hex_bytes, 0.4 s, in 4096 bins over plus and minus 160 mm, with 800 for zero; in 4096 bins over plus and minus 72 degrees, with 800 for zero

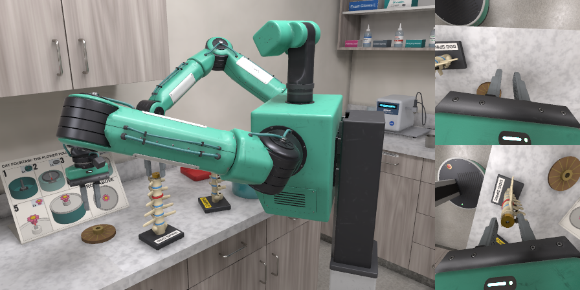R -217 432 1164, 1 100 1, -96 1 27, 39. L -382 467 1001, 5 100 -7, -84 0 -55, 22. Base. Camera 679, -1 28 96, 100 3 0

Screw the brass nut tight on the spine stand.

8068037FC7FD807508A5F800800800800800800CC6800800800
